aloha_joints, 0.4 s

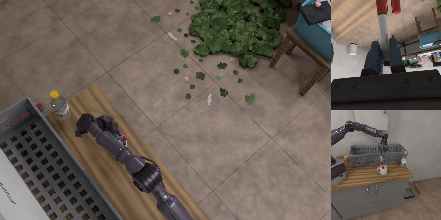R joints -49 51 2 61 -25 87 130, 371 326 1137, 13 -47 -87, 96 27 -1, 15. Camera -75 168 2378, 42 -1 -91, 8 -100 5
[-0.851, 0.891, 0.036, 1.060, -0.440, 1.512, 2.271, 0.16]

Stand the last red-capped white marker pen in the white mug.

[-0.903, 1.007, -0.011, 0.920, -0.491, 1.633, 2.300, 0.00]
